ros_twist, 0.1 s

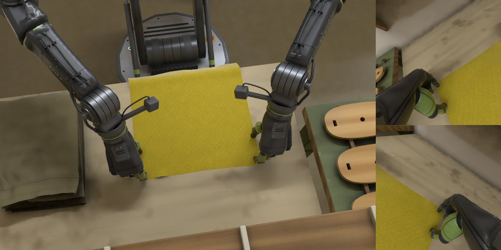R 646 -141 18, -14 16 -98, 99 9 -13, 27, tips 15 18 124, 15 76 125, 7 44 74, -10 40 66, -22 39 60. L 644 149 18, -14 -16 -98, -99 8 13, 28, tips 15 -17 124, 15 -77 125, 7 -43 75, -10 -40 66, -21 -40 59. Base. Camera 923 -66 931, -37 6 -93, 14 99 0

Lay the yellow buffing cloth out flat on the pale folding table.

right_twist: {linear: {x: 0.016, y: -0.003, z: -0.002}, angular: {x: 0.00, y: 0.00, z: 0.00}}
right_gripper: {position: 0.029}
right_thumb: {thumb_x: 0.000, thumb_y: 0.000, thumb_z: 0.000}
right_index: {index_x: 0.000, index_y: 0.000, index_z: 0.000}
right_middle: {middle_x: 0.000, middle_y: 0.000, middle_z: 0.000}
right_ring: {ring_x: 0.000, ring_y: 0.000, ring_z: 0.000}
right_little: {little_x: 0.000, little_y: 0.000, little_z: 0.000}
left_twist: {linear: {x: 0.023, y: -0.004, z: -0.001}, angular: {x: 0.00, y: 0.00, z: 0.00}}
left_gripper: {position: 0.030}
left_thumb: {thumb_x: 0.000, thumb_y: 0.000, thumb_z: 0.000}
left_index: {index_x: 0.000, index_y: 0.000, index_z: 0.000}
left_middle: {middle_x: 0.000, middle_y: 0.000, middle_z: 0.000}
left_ring: {ring_x: 0.000, ring_y: 0.000, ring_z: 0.000}
left_little: {little_x: 0.000, little_y: 0.000, little_z: 0.000}
cmd_vel: {linear: {x: 0.000, y: 0.000}, angular: {z: 0.00}}
